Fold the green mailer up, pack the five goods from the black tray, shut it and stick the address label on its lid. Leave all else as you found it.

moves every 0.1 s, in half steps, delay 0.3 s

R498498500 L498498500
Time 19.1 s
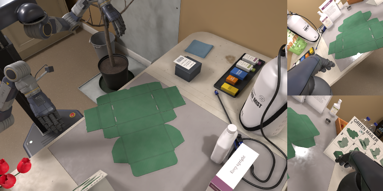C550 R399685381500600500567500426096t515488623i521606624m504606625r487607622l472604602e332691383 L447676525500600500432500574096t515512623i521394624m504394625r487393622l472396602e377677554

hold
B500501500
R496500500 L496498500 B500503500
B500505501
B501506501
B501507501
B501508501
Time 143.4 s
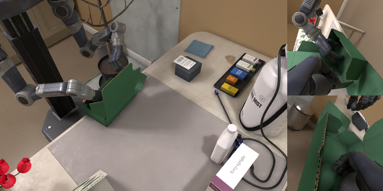C550 R438736435511599487583498556051t515512624i521578625m504578625r487578621l473580609e340708434 L458711478540586469557503582000t512435614i520455622m503451622r488453619l472449608e401713532

L518498526488498510500t505505502i501500499m501498500r499493502l499494502
Rt506517498 L532496550476498516500t501528509i501487503m500486502r499485502l498484502
L540494560472500518500t500542511i501470505m500480503r499474502l500476501
Rt506516498 L542494560472500520500i502471504m500477503r500480501l500483500
L540496560472498520500i502472505
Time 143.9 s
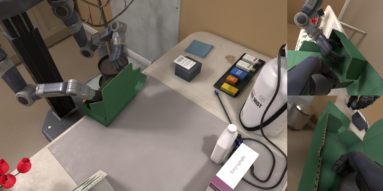C550 R437736435511599487583499556049t515514625i521578625m504578625r487578621l473580609e340708434 L460711480537586466556508582000t512434613i520456621m503450623r488452620l472448609e401713533

Rt505511499 L538502558472498520500t503531506i500483502m501489501r500494500l501494499
Rt505510499 L534514550472500520500e522490520
Rt505509499 L528528540472500520500e514492524
Rt505508499 L522544532472500520500e506494528
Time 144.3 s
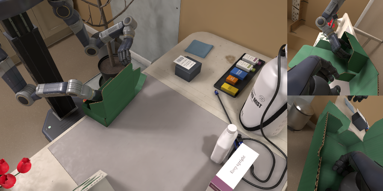C550 R438736435511599487582498557043t516519624i521577625m504578625r487578621l473580609e340708434 L468709493525581448553534578025t512469623i522430625m503429625r487427622l471426610e407711536

Rt505507499 L516552524472500518500e504494528
L506558510476498516500e500496514
Rt504506500 L496558492482498514500e496502500
Rt504506500 L486550474490500508500
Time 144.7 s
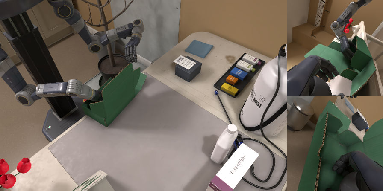C550 R438736435511599487583498556043t516520624i521577625m504578625r487578621l473580609e340708434 L473714502513571430546558567042t515482624i521425626m504425625r487424622l472422609e411709541

Rt504505500i501505501 L480540464496500502500
L478534462
Rt504504500 L480528468
L490516482
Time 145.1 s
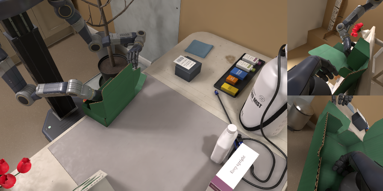C550 R438736435511599487583498556043t516519624i521577625m504578625r487578621l473580609e340708434 L473726501507560421539572558042t515482624i521425626m504425625r487424622l472422609e410709542

Rt504503500i501506501 L496506494
Rt503502500 L500500498
hold
Rt503502500
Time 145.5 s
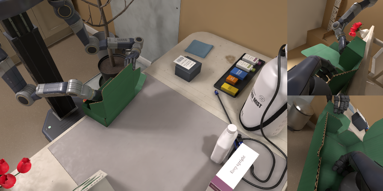C550 R438736435511599487583498556044t516519624i521577625m504578625r487578621l473580609e340708434 L469732494507560420539572558042t515482624i521425626m504425625r487424622l473422609e406711539

Rt503501500i500507500
Ri500508500 Lt500494500i500505500m500505500r500506500l500505500
Rt503500501
Rt503500501i501508501 Li500506500m500506500r500506500l500505500
Rt503499501 Lt500496500i500506500m500506500r500506500l500505500
Ri501507501 Lt500497500i500506500m500506500r500506500l500505500
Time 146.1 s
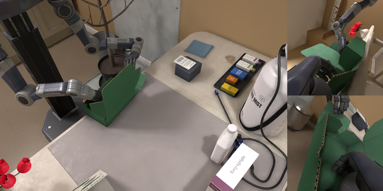C550 R438736435511599487583498556044t515518624i521576625m504578625r487578621l473580609e340708434 L469731494507560420539572558037t515480624i521427626m504427626r487427622l472424609e405711539

Rt503499501 Lt500497500i500506500m500506500r500506500l500505500
Rt503498501 Lt500496500i500506500m500506500r500506500l500505500
Lt500496500i500506500m500506500r500506500l500505500
Rt502497501 Lt500496500i500506500m500506500r500506500l500505500
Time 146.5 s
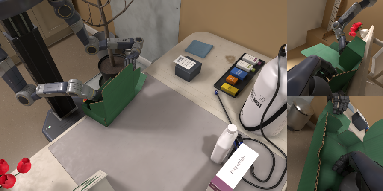C550 R438736436511599487583498556045t515518624i521577625m504578625r487578621l473580609e340708434 L469731494507560420539572558025t515475624i521434626m504434626r487435622l472430609e406711539

Lt500496500i500506500m500506500r500506500l500505500
Rt502497501 Lt500496500i500506500m500506500r500506500l500505500
Rt502496500 Lt500496500i500507499m500506499r500506500l500505500
Ri501508500 Lt500495500i500506499m500505499l500505500
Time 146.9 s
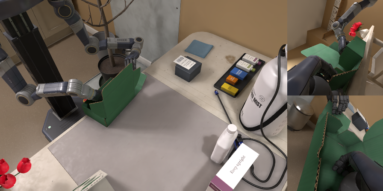C550 R438736436511599487583498556045t515518624i521577626m504578625r487578621l473580609e340708434 L469731494507560420539572558014t515470624i521441626m504442626r487442622l472436609e406711539

Lt500495500l500505500
Rt502496501 Lt500495500i499500500l500505500
Lt500493498i499504499r500505499l500508500
Rt502495501 Lt502481492i499511495m501504498
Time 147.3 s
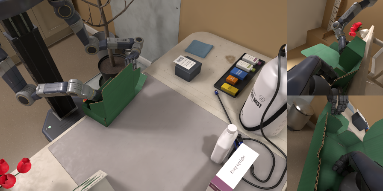C550 R438736436511598487583498556046t515517624i521577625m504578625r487578621l473580609e340708434 L469732494507560420539572558003t515466624i521448625m504448625r487448622l472442609e405711539

Rt502495501i501506501 Lt504470485i499519491m501508496
Lt504468483i498521489m501510494
Rt502495501i501505501 Lt504468484i498521490m501510495r502505498
Rt502495501
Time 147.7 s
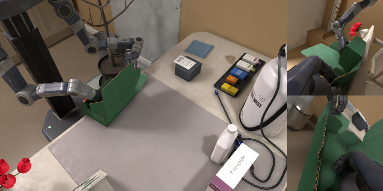C550 R438736436511598487583498556047t515517624i521580625m504578625r487578621l473580609e340708434 L469732494507560420539572558000t515462624i521448626m504449625r487452622l472450609e405711539

Li498521490
Ri501505500
R492508496t502494501
R490472490500498504500i501504500
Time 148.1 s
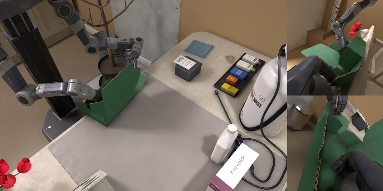C550 R438736436511599487583498556047t515517624i521579626m504578625r487578621l473580609e340708434 L469731494507560420539572558000t516462624i522449625m505450625r488453622l472451609e406711539

R490436486500496504500
R488412486500496502500t499502499i500497500
R494418500500494502500t498504499i499495500
R510434524502492504500
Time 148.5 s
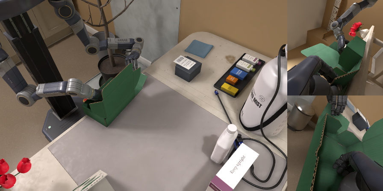C550 R437732434509599487582500557054t517512625i522583626m504578625r487578621l473580609e341707433 L469732494507560420539572558000t516462624i521449625m505450625r488453622l472451609e406711539

R528460550504488508500t499502500
R542484570506484508500
R550498582508484506500
R550502584508484506500 L498500500
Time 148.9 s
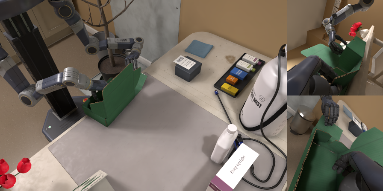C550 R438716437507599488579502562049t515515624i521579626m504578625r487578621l473580609e348703429 L469731494507560420539572558000t516462624i521449625m505450625r488453622l472451609e405711539

R546502580508484506500
R542502578508486506500
R534514566506488504500
R522536544504492502500
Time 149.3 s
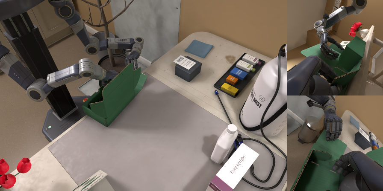C550 R449715455502600494570503571048t515516625i521578626m504578625r487578621l473580609e361695431 L469732494507560420539572558000t516462624i521449625m505450625r488453622l472451609e405711539

R508554522504496500500
R498564506
R492562496
R488550486
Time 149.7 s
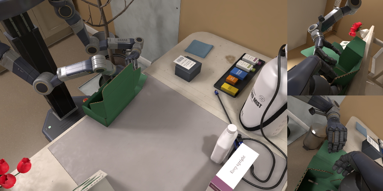C550 R456721467498600498564503577048t515516625i521578626m504578625r487578621l473580609e369689436 L469732494507560420539572558000t516462624i521449625m505450625r488453622l472451609e405711539

R484532474
R478516468
R476506466
R476506466
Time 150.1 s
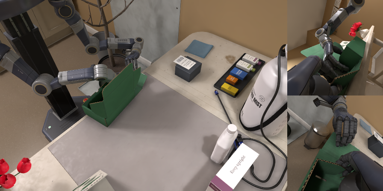C550 R455733466499600499564502577048t515516625i521578626m504578625r487578621l473580609e366693437 L469732494507560420539572558000t516462624i521449625m505450624r488453622l472451609e405711539

R480512474
R488522488i500499500
R496524496
R494524496
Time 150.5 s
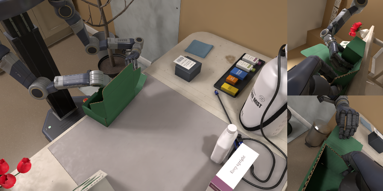C550 R450735459499600499564501577048t515516625i521578626m504578625r487578621l473580609e361696435 L469732494507560420539572558000t516462624i521449625m505450624r488453622l472451609e405711539

Rl499500500
hold
Ri499498500
Rt499501500 L496490498508500496500
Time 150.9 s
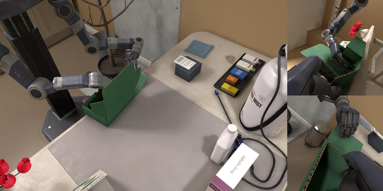C550 R450736458500600500564500577048t515515625i521579625m504578625r487578621l473580609e360697435 L469732494507560420539572558000t516462624i521449625m505450625r488453622l472451609e406711539

L492470492520500488500
Rl500501500 L488458486530498482500
L484458482532498480500
L482458478532500480500
Rt499502500 L482458476532500480500
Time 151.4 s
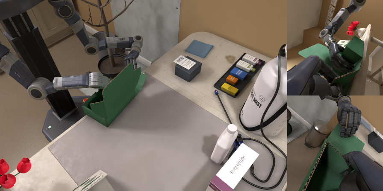C550 R450736458500600500564500577048t515515624i521578625m504578625r487578621l472580609e360697434 L468729493510565425542566562000t516462624i521449625m505450625r488453622l472451609e404711538

Ri499497500l501500500 L478460472530500478500
Rl501499500 L476460466530500478500
L474462460532500480500
L472468458530498480500t503468484i498518491r501505497
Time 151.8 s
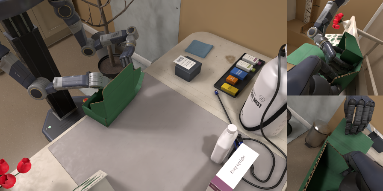C550 R450736458500600500564500577048t515515624i521578625m504578625r487578621l472581609e360697435 L466721489521579443550542576000t516462624i521450625m505451624r488453622l472451609e400713537

Rm499500501 L476476466522498484500
L488488482510500494500
Ri499497500l499500500 L496496496
Rt499503500m500500501 Li497517492
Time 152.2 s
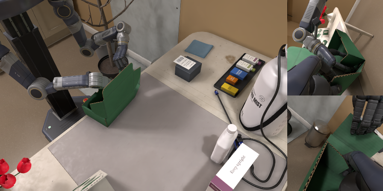C550 R450736458500600500564500577048t515515624i521578625m504578625r487578621l473580609e360697435 L461714482535586462555514583000t516462624i521450625m505450625r488452622l472451609e399713535

Ri499497500
hold
R494512496
R496494496i499496500
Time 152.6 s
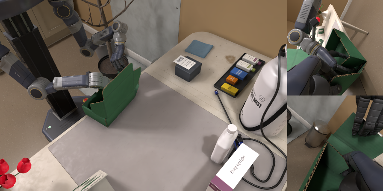C550 R450736458500600500564500577048t515515624i521578625m504577625r487578621l472580609e360697435 L460712480538586466555509583000t516462624i522450625m505450625r488451622l472451609e400713535

R492470492498500502500
R486446486t501499500i500498500
R478438472t501498500i501502500m500501500
R472446456498502500500i501503500m500500499
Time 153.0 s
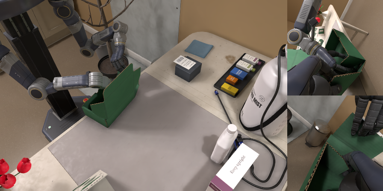C550 R450735457499600499564501577044t514518624i520576625m504577626r487578621l472580609e360697434 L460713480537586466555509583000t516462624i522450625m505450625r488452622l472451609e400713535

R468468442496510496500 L498500500
R466494430490520492500i501501500
R464514426486526490500
R464526428486528488500l501499500
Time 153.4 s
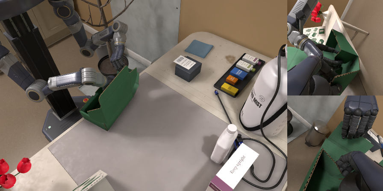C550 R445723450500600498565502576047t515516624i521578625m504578626r487578621l472581609e359696431 L460712480537586466555509583000t516462624i522449626m505451624r488453621l472451609e400713535

R472542446490522490500
R486558474494512494500i499500500
R496560492
R496548500l499500500
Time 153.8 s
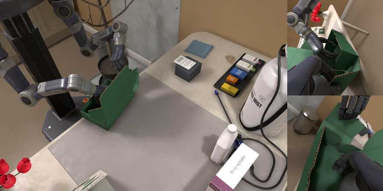C550 R438727434507599488579502562047t515516624i522578625m504578625r487578621l473580609e347704430 L460712480537586466555509583000t516462624i522449626m505451624r488453621l472451609e400713535

R494536498i500498500 L494496492506500496500
Ri500496500 L484486476516500488500t502469484i496520490r500503498
R494528496i500496500 L474484462522500484500
Ri500495500 L470488456524500484500
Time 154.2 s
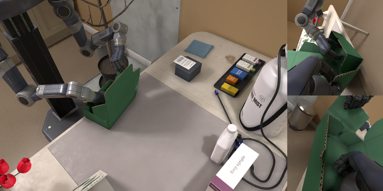C550 R438736432510599487580499559048t515516624i521581625m504578625r487578621l473580609e341707433 L459713480537587466555509583000t517462624i523448626m505451625r488454621l472451609e399713535

Ri500495501 L470492456524500484500
Ri500494501 L468496458524500484500
L468500460522500486500i497517491
L470504464522500486500
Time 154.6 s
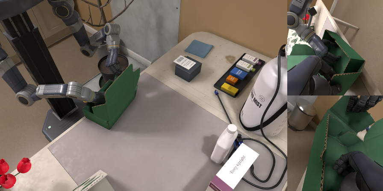C550 R438736432510599487580499559049t515515624i521580625m504578625r487578621l472580609e341707433 L455711473547586480555489583000t516462624i522450625m505451625r487452621l472451609e402712534

Rt500502500i500494500 L484504484
L508498520494500506500
L524498542480500514500
R492528496t500502500i500493500 L528504546476500516500
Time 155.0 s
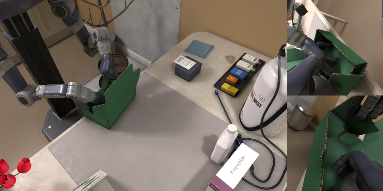C550 R438736432511599488580498559049t515515624i521579625m504578625r487578621l472580609e341707433 L451711466557582494553469579000t515463624i521451625m505450625r487450622l472451609e407711532

Rt500503500 L528506542476500516500
Ri500493500 L528506540476498516500
Ri500492500 L522502532482498512500
L512500516
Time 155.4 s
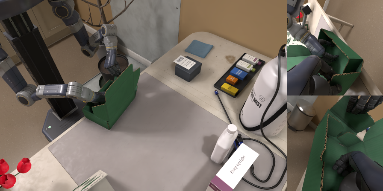C550 R438736432511599488580499559049t515515624i521579625m504578625r487578621l472580609e341707433 L456711474549586483555485582000t516462624i522450625m505451625r487452621l472451609e403712534

Rt500503500i500491500 Li497520490r501502499
hold
Ri500490499
Lt501484494i498511496m500505498r500501500
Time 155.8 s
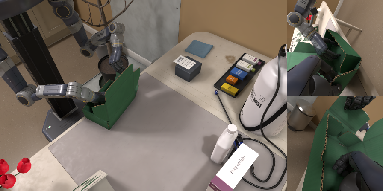C550 R438736432511599488580498559048t515515624i521580626m504578625r487578621l472580609e341707433 L459713479542587473556499583000t517462624i522448626m505451625r488454620l472451609e400713535

Lt499500500i499500500m500501500r499500500
Ri500489499 Lt500501500i500499500m500498500r500499500l500498500
Rt500504500 Lt500502500i501496500m500497500r500497500l500497500
L500498498500500500500t500503499m500496499r500495500l499495500
Ri500489499 Lt499507500i500491499m500490500r499487501l499488501
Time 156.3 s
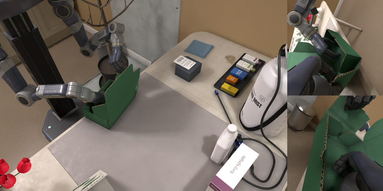C550 R438736432511599487581499559049t515515624i521579625m504578625r487578621l472580609e341707433 L459712479542587473555499583000t517463624i521447626m505450625r488454620l472451609e400713535

Ri500488499 L500500498t498517499i499486499m500482500r499477502l500479500
Lt498517500i499484499m499485500r500482501l500481500
Rt501505499 Lt499511500i499488500m499487500
Lm499493501r500493500l501493499
